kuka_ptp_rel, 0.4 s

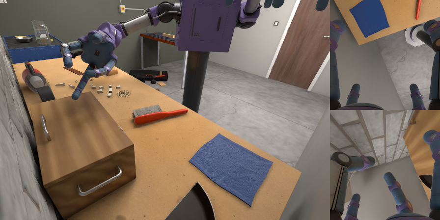R joints 3 67 109 34 -35 -67, 726 -522 306, 98 -5 -19, -6 86 -50, 33, tips 0 -42 179, 110 0 179, 0 10 179, -109 0 179. L joints 116 -20 2 79 -158 156, 685 -7 500, 0 0 -100, -44 -90 0, 195, tips 0 110 179, 110 0 179, 0 -110 179, -110 0 179. Camera 1196 -324 478, -84 7 -54, 5 100 5

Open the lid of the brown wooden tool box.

R: PTP_REL {A1 15.56, A2 -18.71, A3 -2.17, A4 5.18, A5 -34.61, A6 -14.48}
L: PTP_REL {A1 0.03, A2 -0.01, A3 -0.04, A4 -0.04, A5 0.05, A6 -0.04}
